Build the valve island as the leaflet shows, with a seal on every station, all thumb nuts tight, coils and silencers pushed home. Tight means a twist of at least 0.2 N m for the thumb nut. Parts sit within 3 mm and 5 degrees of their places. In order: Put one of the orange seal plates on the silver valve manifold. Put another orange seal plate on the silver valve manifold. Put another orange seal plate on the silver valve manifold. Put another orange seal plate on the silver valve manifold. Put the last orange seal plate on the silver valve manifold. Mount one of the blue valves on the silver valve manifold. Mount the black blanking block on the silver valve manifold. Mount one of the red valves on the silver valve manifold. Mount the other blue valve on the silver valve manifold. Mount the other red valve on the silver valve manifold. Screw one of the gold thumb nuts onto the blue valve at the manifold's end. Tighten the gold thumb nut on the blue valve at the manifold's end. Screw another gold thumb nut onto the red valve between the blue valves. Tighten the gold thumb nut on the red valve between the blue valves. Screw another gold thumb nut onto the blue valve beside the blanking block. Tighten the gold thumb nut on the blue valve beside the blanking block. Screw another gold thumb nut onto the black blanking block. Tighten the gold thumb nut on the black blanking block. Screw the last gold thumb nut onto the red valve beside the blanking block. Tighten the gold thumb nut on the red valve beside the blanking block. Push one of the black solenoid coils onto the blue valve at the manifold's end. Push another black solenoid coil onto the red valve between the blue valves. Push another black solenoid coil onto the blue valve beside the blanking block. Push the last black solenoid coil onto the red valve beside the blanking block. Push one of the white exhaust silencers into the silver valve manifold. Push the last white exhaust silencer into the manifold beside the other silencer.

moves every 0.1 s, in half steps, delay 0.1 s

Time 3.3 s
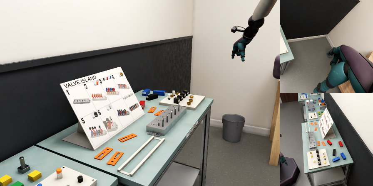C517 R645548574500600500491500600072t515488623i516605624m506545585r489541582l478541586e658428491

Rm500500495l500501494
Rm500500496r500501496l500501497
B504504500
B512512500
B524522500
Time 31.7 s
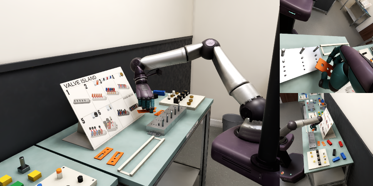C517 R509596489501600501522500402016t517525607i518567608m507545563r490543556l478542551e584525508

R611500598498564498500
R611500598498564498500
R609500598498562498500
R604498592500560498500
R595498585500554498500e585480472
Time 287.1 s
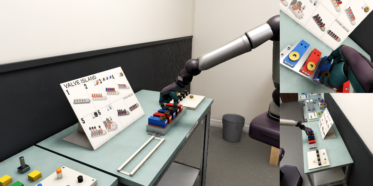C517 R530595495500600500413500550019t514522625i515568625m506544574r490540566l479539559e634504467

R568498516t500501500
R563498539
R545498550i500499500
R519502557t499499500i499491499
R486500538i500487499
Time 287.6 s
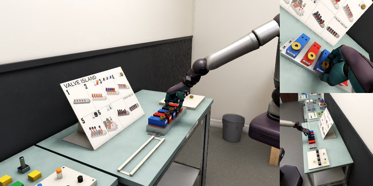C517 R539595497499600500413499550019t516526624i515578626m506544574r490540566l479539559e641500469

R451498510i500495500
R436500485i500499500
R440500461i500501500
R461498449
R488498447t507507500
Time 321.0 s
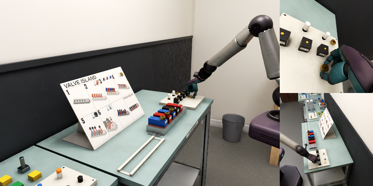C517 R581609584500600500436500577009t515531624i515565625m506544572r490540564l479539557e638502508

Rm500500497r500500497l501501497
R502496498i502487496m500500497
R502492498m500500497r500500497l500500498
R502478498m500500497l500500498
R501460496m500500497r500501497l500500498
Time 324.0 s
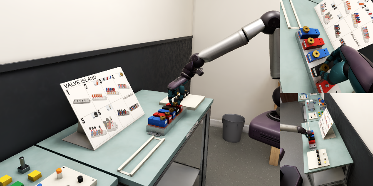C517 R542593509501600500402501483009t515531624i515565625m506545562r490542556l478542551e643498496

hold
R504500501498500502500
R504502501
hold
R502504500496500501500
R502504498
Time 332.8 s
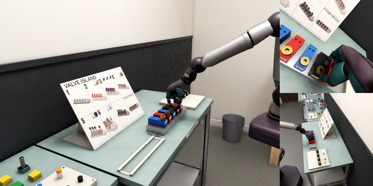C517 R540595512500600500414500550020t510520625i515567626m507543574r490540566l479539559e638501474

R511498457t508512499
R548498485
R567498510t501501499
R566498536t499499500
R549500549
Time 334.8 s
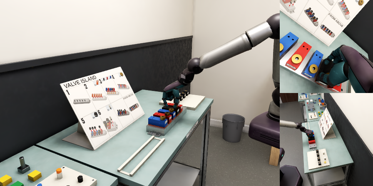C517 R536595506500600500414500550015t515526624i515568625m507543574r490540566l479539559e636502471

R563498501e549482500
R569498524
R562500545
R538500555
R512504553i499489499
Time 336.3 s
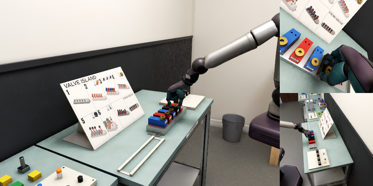C517 R542595505500600500414500550013t516527624i515568625m507543574r490540566l479539559e640501470

R538502555
R512504553t499499500i499490499
R474504527i500490498
R444498503i500497499
R437498477i500501500
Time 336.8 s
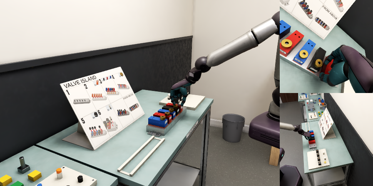C517 R543595513500600500414500550014t515526624i515566625m507543574r490540566l479539559e641500474

R444498456i500502501
R468498449
R494498448t508508500
R528500471t508512499
R560498498t502504500
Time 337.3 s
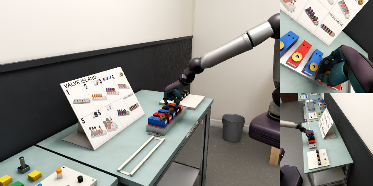C517 R537595505500600500413500550016t515525625i515568626m507543574r490540566l479539559e637502470

R569498524t499500500
R563498543
R538500553
R512504553i499490498e489502516
R474502527i500489498e463512501
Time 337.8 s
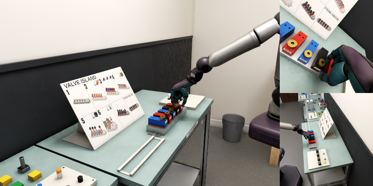C517 R547595512499600500414500550015t515526624i515570626m507543574r490540566l479539559e645498474

R444500503i500497499e446520487
R435498477i500500501
R443498458i500502501
R468496449
R497498446t508508500
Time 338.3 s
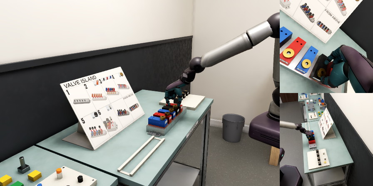C517 R538595510501600500414501550024t507516625i515568626m507543574r490540566l479539559e637501472

R529500469t508513499
R560498498t503504500
R569498524t500501500
R562498545t499498500
R538500553
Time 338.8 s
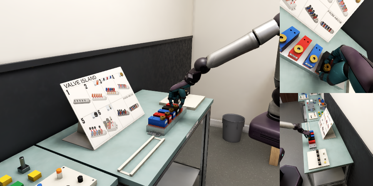C517 R544595506499600500413499550017t516527625i516574627m507543574r490540566l479539559e642500470

R512504553i499490498
R474502527i500490498
R444500503i500497499
R435498477i500500501
R444498456
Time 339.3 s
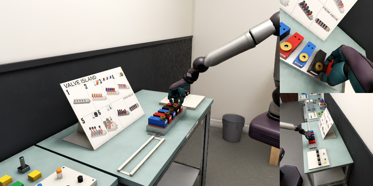C517 R542595513500600500414500550014t515525624i515566625m507543574r490540566l479539559e641500474

R468498447i500501500
R497500446t507509500
R531500469t507512499
R560498498t502504499
R569496524t500500499
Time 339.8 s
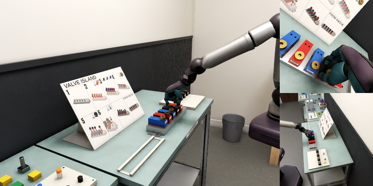C517 R539595504500600500414500550013t516527624i515567625m507543574r490540566l479539559e638502469

R560498545t499498500
R538502553
R510508551i499495500
R475508532i500495500
R444500505i500498500
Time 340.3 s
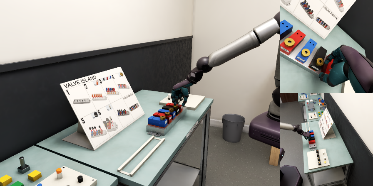C517 R546595513499600500414500550015t516526624i515568626m507543574r490540566l479539559e643499474

R437498477e446524475
R444498456i500501500
R468498447
R494498448t507508500
R529500469t507511500
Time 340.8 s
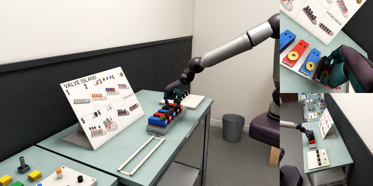C517 R537595507500600500413500550020t513521625i515568625m507543574r490540566l479539559e636502471

R560498496t502503500
R569498524t499500500
R562500545t499499500
R538502555t499499500
R510506551i500495499
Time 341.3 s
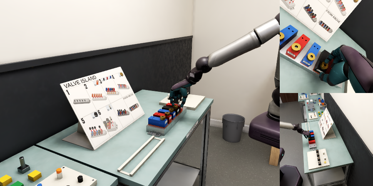C517 R546594508498600500413499550016t515526624i515572626m507543574r490540566l479539559e644499471

R474508529
R444500505i500498500
R437498477i499500500
R444498456
R468496447
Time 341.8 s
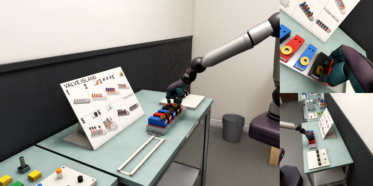C517 R540595512500600500414500550019t510521625i515567625m507543574r490540566l479539559e638501473

R495498446t508508500
R529502469t508511499
R560498498t502504499
R569498524t499500500
R562498545
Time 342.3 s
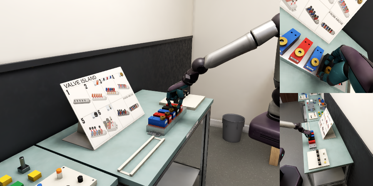C517 R543595505499600500413499550014t516527624i515569625m507543574r490540566l479539559e642500470

R538502553
R510508551
R490506537i500496500
R485500522
Ri500499500
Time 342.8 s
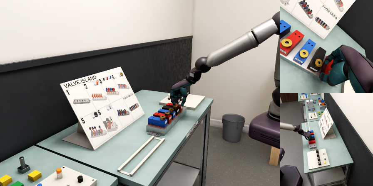C517 R545595514500600500414500550015t515526625i515567626m507543574r490540566l479539559e642499474

hold
Ri500501500
hold
R499500496500496500500t500498500i500502500
R488502477500482500500
R479504463500466500500
R480504465500454500500
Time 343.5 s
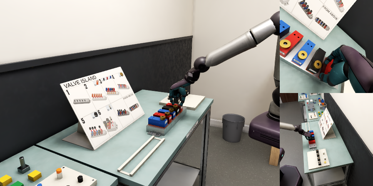C517 R544596512500600500411500546017t515524625i515569625m507543574r490540566l479539559e641499476

R488502479500448500500
R496500491500446502500
R500498498500446502500
R502496500500446502500e501500557
R502496500500450502500
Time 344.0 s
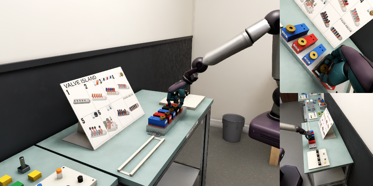C517 R542597509500600500401500516017t515524625i515569625m507543574r490540566l479539559e642498486

R502496498500464502500
hold
hold
R502498500t500506500i500495500
R502500500
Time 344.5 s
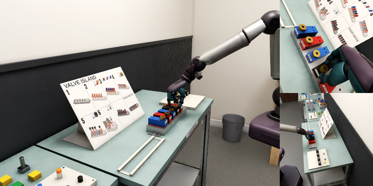C517 R542596509500600500400500494017t515524625i515569625m507543574r490540566l479539559e642498492

Rt500506500i500495500
R502500500t500501500i500494500
Rt501511497i501490497r500500499
Rt503529489i505473489m500500498r500500497l500500498
R504500501t506544477i509460476m500500497l501500497
Rt506547474i509457473m500500497r500500497
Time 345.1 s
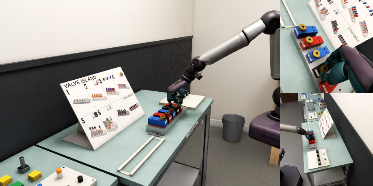C517 R542596509500600500400500494009t515529624i516563625m507543573r490540565l479539558e641499493

Rt506546474m500500497r500500497l501501497
R502498502500504500500i509457473m500500497r500500497
R502498502500508500500m500500497r500500497l500500498
R500498502500514500500t506544475m500500497r500500497l500500498
R500498502500518500500
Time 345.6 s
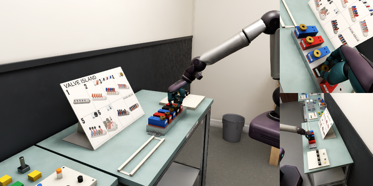C517 R542597509500600500400500495007t515532624i516563625m507544568r490540561l479540555e642498492

R501500504500526500500m500500497r500501497l500501498
R501500504500534500500
R501500504502542500500
R501498504502542500500m500501498r499501499l500501499
R501498504502532500500
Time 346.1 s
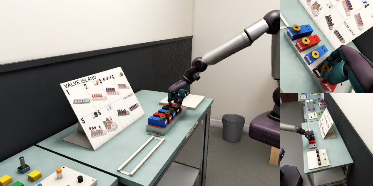C517 R542597508500600499401500513007t514532624i516563625m507544565r490541557l479541552e642498487

hold
Rm500501499r500501499
hold
hold
R501500504500504500500
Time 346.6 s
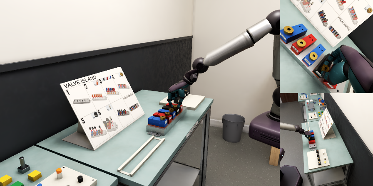C517 R542597508500600500403500526008t513532624i516563625m507545563r490542556l478542551e642499482

R501500504500516500500t510544475r500501500
R501500504500530500500
R501500504500542500500
R501500504500550500500
R501500504500552500500
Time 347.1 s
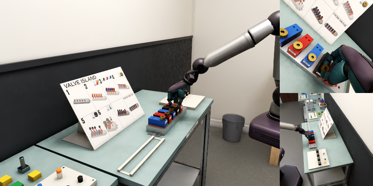C517 R542597508500600499408500540008t514532624i516563625m507545563r490543556l478542551e641499478

R503498505500552500500
R503498505502552500500
R503498505502554500500
R503498505502554498500
R505498505500552498500
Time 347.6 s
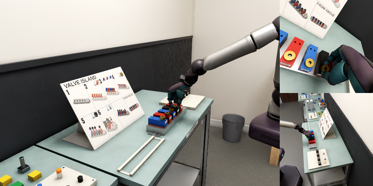C517 R541597508499600499427500569007t512532624i516563625m507545563r490543556l478542551e637504463

R505498505500538498500
Rt514544475
hold
hold
hold
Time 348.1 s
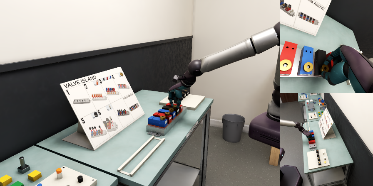C517 R542597509500600500442500582007t511532624i517563625m507545563r490543556l478542551e634508455

R504498503500516500500
R504498503500532500500e480530459
R504498503500544500500t515544474
R504498503500548500500
R504498503500550500500
R504498503500548500500
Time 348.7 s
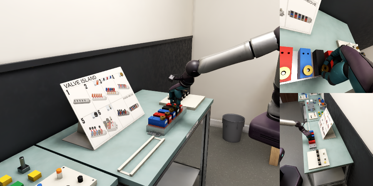C517 R542597509500600500461500592007t511532623i517563625m507545563r490543556l478542551e629515447

R504498501500536500500
Rt517545474i509457474
hold
hold
hold
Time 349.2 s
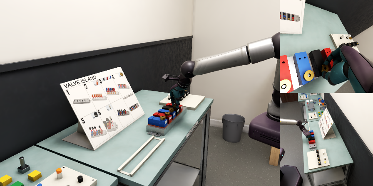C517 R542597509499600500478500598007t510532623i517563625m507545563r490543556l478542551e627518444

Rt515535484i506465483
Rt506513496i501487496
R504498501t500499500i500501500
Rt500497500i500503500
Rt500496500i500505500
Rt503491500i499509500m500499505r500499502l500499501
Rt504493500i499508500m500498507r500498506l501498505
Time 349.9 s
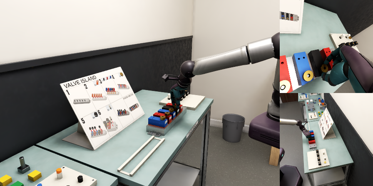C517 R542596509500600500479500598013t509528624i516567625m507545563r490543556l478542551e626518444

Rt504496500i499502500m500498507r500499504l500499504
R502498500m499500506r500499503l500499503
Rt502501500m499500505r500498503l500500502
R502496500r500498504
Rt501501501m500500502
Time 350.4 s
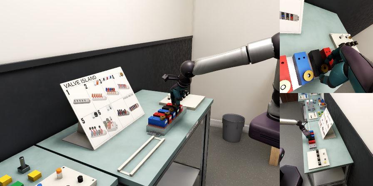C517 R542596509500600500479500598020t514522624i515572625m506543573r490540563l478540556e626518444

R502496500r500500502l500500502
hold
Rr500501501
Rl501500501
R502498500
hold
Rl500499501
R502496500
R502490500
R502480500
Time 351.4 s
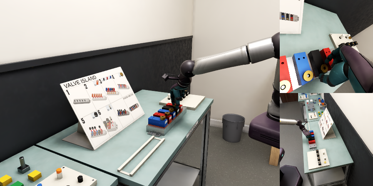C517 R542596509500600500479500598019t515523625i515572625m506543574r490540566l479539560e626518444

R502466502
R503462513t500498500i499501500
R508466530
R513478556500498500500i500501500
R519488586500496500500
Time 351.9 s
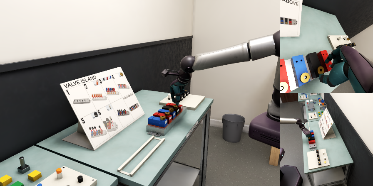C517 R542590511500600500479500598021t515522625i515572625m506543574r490540566l479539560e628516447

R523494609
R526498626500496500500
R526498632500494500500
R528498634
R530498635502494500500
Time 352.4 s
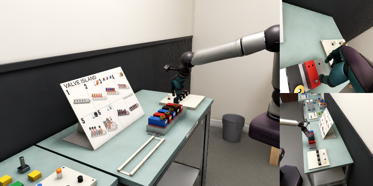C517 R546589531500600499477501597022t515521625i515573625m506543574r490540566l479539560e625512456

R530498635502494500500
R530498635502494500500
R527498636500494502500
R529498637
R529498637502494502500
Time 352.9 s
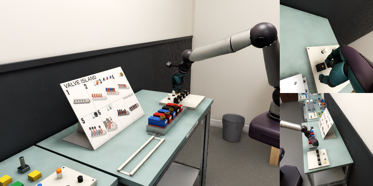C517 R551589557500600499473501596022t515521625i515573625m506543574r490540566l479539560e620510472

R530500635
R528504634502494500500
R528516634
R528532634500494500500
R527548626500494502500
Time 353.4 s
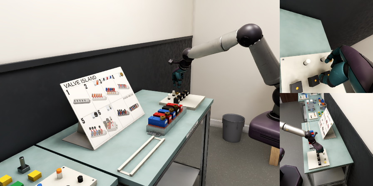C517 R556590584500600500469500595022t515521625i515573625m506543574r490540566l479539560e616511490

R526556613e477536593
R521552588502496502500
R515540558
R510522533
hold
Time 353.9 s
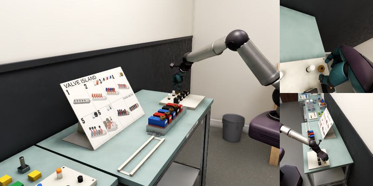C517 R560601606500600500466500594022t515521625i515573625m506543574r490540566l479539560e612518508

hold
R502500500
hold
hold
hold
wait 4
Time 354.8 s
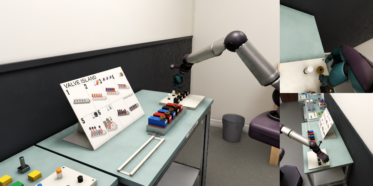C517 R560602607500600500466500594022t515521625i515573625m506543574r490540566l479539560e612518509

R504500501
R504504501
R504514501
R504526501
R502534500
R502536500t501506500i500496500
R502528498
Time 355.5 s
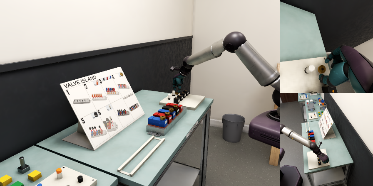C517 R561607607500600500466500594021t515522625i515572625m506543574r490540566l479539560e611520510

R502518498t500506500i499496500
Rt500505500i500496500
Rt500505500i500496500
Rt500505500i500495500
Rt500500499i500495500
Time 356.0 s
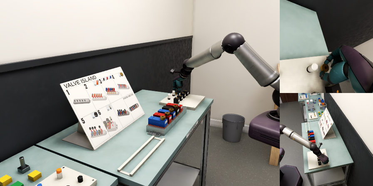C517 R561609607500600500466500594010t515530625i515567626m506543574r490540566l479539560e610520511

Rt500504499i500496499l500500499
Rt500509497i501492497m500500497r500500498l501500498
Rt501515496i502489496r500500497l501500497
R504498501m500500497r500500497
Rm500500497r500500497l501500497
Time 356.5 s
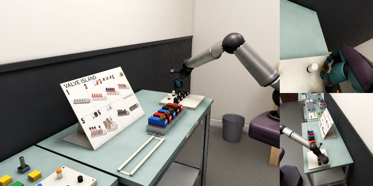C517 R561609607500600500466500594008t515531624i516565625m506544571r490540563l479539557e610521511

Ri501489497m500500497r500500497
Rt501512497m500500497r500500497l501500498
Ri501488497m500500497r500500497l500500498
R502492498
R502484498m500500497r500501497l500501498
